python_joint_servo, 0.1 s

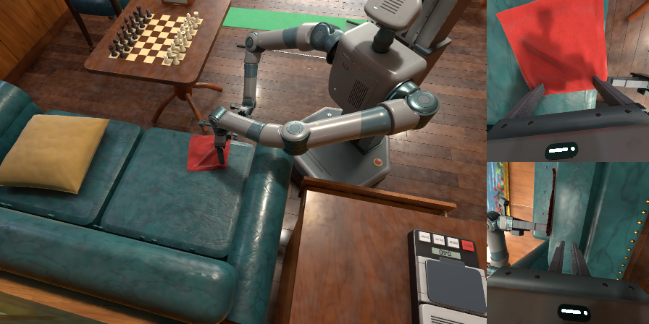R joints 32 62 -97 90 -120 -59 83, 517 -311 377, 75 66 8, 6 5 -100, 17. L joints 85 -17 -104 49 93 -76 30, 637 -213 465, 3 -2 -100, -59 -80 0, 124. Torso joints 324. Camera 885 471 1604, -22 -44 -87, -85 52 -5
right.servo_j([0.562, 1.088, -1.685, 1.563, -2.100, -1.029, 1.455])
right.gripper.move(0.017)
left.servo_j([1.481, -0.302, -1.809, 0.858, 1.624, -1.326, 0.531])
left.gripper.move(0.124)
torso.move(0.324)

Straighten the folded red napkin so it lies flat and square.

right.servo_j([0.606, 1.068, -1.702, 1.432, -2.197, -1.124, 1.612])
left.servo_j([1.475, -0.304, -1.813, 0.857, 1.620, -1.321, 0.534])
